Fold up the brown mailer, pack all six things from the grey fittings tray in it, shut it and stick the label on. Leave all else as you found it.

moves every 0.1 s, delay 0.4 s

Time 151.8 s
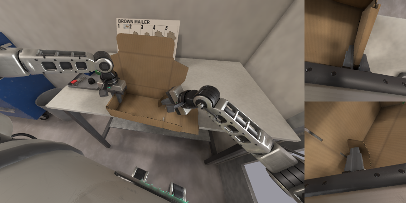C550 R515597335451570552451429551000e591580259 L459603341500600500403500525009e397531308 E520550

R497501504500503500500
R499501502500501500500
hold
hold
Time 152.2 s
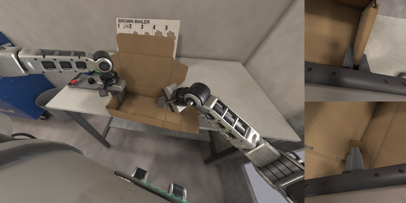C550 R512597339458572555456431557000e586581262 L459603341500600500403500525009e397530308 E520550

hold
hold
hold
hold
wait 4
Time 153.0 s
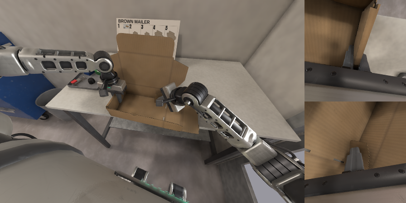C550 R512597339458572555456431557000e585581262 L459603341500600500403500525009e397530308 E520550

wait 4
R505499496500497500500
R510499490500493500500
R514498485501490501500
R516497482501488501500
R519498478501486501500
R521499476501486501500
R521500475501487502500
